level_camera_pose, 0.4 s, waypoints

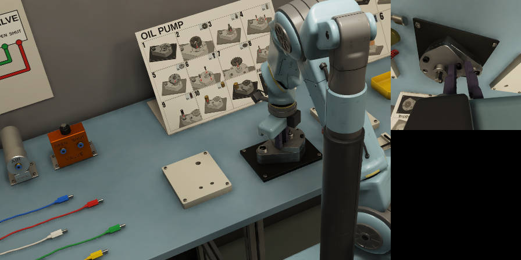R 114 899 1081, 0 100 0, -65 0 -76, 16. Camera 972, -7 61 79, 99 12 0
R528725520500600500435500424016

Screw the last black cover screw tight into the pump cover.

R527725521500600500521500402016
